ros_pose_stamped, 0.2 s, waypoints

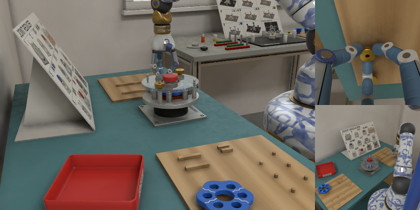R 352 -454 27, 0 -1 -100, 81 -58 1, 20, tips 0 -17 146, 15 8 146, -17 10 146. Base. Camera 758 666 361, -30 -88 -36, -94 33 -3
pose: {position: {x: 0.3516, y: -0.4539, z: 0.0273}, orientation: {x: 0.890, y: 0.456, z: 0.001, w: 0.003}}
gripper: {position: 0.0196}
thumb: {thumb_x: 0.0000, thumb_y: -0.0167, thumb_z: 0.1461}
index: {index_x: 0.0145, index_y: 0.0085, index_z: 0.1464}
middle: {middle_x: -0.0172, middle_y: 0.0100, middle_z: 0.1459}
base: {forward: 0.0000, left: 0.0000, turn_left: 0.000}

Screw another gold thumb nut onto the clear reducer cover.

pose: {position: {x: 0.3517, y: -0.4539, z: 0.0371}, orientation: {x: 0.890, y: 0.456, z: 0.001, w: 0.003}}
gripper: {position: 0.0046}
thumb: {thumb_x: 0.0000, thumb_y: -0.0047, thumb_z: 0.1402}
index: {index_x: -0.0014, index_y: -0.0005, index_z: 0.1374}
middle: {middle_x: -0.0006, middle_y: 0.0008, middle_z: 0.1370}
